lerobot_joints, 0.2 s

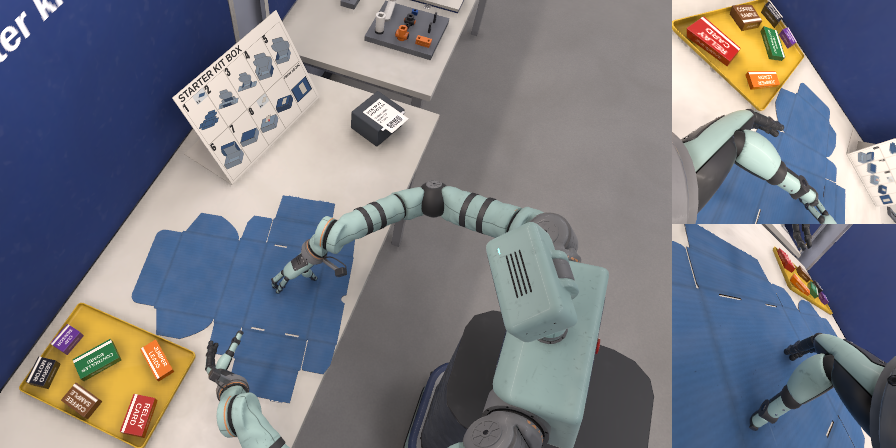R joints 78 34 -50 79 78 -72 33, 647 -19 813, 2 2 -100, 74 67 3, 81, tips 13 -11 103, 18 89 104, 3 90 105. L joints 63 61 -31 81 109 -55 114, 699 219 949, 27 -95 -12, -66 -28 70, 81, tips 13 10 103, 18 -89 104, 3 -90 105. Torso joints 143. Base. Camera 321 509 2137, 19 -47 -86, -92 -38 0
{"right_j1.pos": 77.9, "right_j2.pos": 33.6, "right_j3.pos": -50.5, "right_j4.pos": 78.6, "right_j5.pos": 78.4, "right_j6.pos": -72.1, "right_j7.pos": 33.3, "right_grip.pos": 100, "right_thumb_x.pos": 12.7, "right_thumb_y.pos": -10.6, "right_thumb_z.pos": 103.2, "right_index_x.pos": 17.8, "right_index_y.pos": 89.1, "right_index_z.pos": 104.2, "right_middle_x.pos": 3.5, "right_middle_y.pos": 89.8, "right_middle_z.pos": 105.0, "left_j1.pos": 63.2, "left_j2.pos": 61.4, "left_j3.pos": -31.2, "left_j4.pos": 81.4, "left_j5.pos": 109.0, "left_j6.pos": -55.5, "left_j7.pos": 113.6, "left_grip.pos": 100, "left_thumb_x.pos": 12.8, "left_thumb_y.pos": 10.4, "left_thumb_z.pos": 103.3, "left_index_x.pos": 17.8, "left_index_y.pos": -89.2, "left_index_z.pos": 104.2, "left_middle_x.pos": 3.5, "left_middle_y.pos": -89.6, "left_middle_z.pos": 105.2, "t1.pos": 143.2, "forward.pos": 0.0, "left.pos": 0.0, "turn_left.pos": 0.0}

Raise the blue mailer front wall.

{"right_j1.pos": 77.9, "right_j2.pos": 33.4, "right_j3.pos": -50.6, "right_j4.pos": 78.2, "right_j5.pos": 78.4, "right_j6.pos": -72.1, "right_j7.pos": 33.0, "right_grip.pos": 100, "right_thumb_x.pos": 12.6, "right_thumb_y.pos": -10.2, "right_thumb_z.pos": 103.3, "right_index_x.pos": 17.8, "right_index_y.pos": 89.0, "right_index_z.pos": 104.3, "right_middle_x.pos": 3.4, "right_middle_y.pos": 89.4, "right_middle_z.pos": 105.3, "left_j1.pos": 63.3, "left_j2.pos": 61.3, "left_j3.pos": -31.2, "left_j4.pos": 81.1, "left_j5.pos": 109.0, "left_j6.pos": -55.6, "left_j7.pos": 113.5, "left_grip.pos": 100, "left_thumb_x.pos": 12.7, "left_thumb_y.pos": 10.3, "left_thumb_z.pos": 103.3, "left_index_x.pos": 17.8, "left_index_y.pos": -89.0, "left_index_z.pos": 104.3, "left_middle_x.pos": 3.4, "left_middle_y.pos": -89.5, "left_middle_z.pos": 105.3, "t1.pos": 142.9, "forward.pos": 0.0, "left.pos": 0.0, "turn_left.pos": 0.0}
